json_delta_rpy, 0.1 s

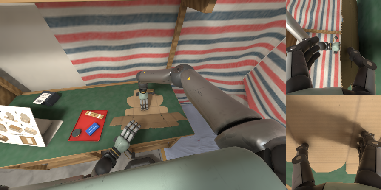R 631 -103 758, -1 0 -100, -100 1 1, 126, tips 0 -76 145, 23 74 146, 0 74 147, -23 74 147. L 346 -8 906, 68 -74 -1, -1 1 -100, 69, tips 0 44 145, 23 -43 147, 0 -43 147, -23 -43 147. Base. Head -10 50. Camera 129 -12 1468, 63 -11 -77, -17 -99 0

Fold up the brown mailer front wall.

{"left": {"position": {"x": -3.9, "y": -0.7, "z": -5.9}, "grip": 0.56}}
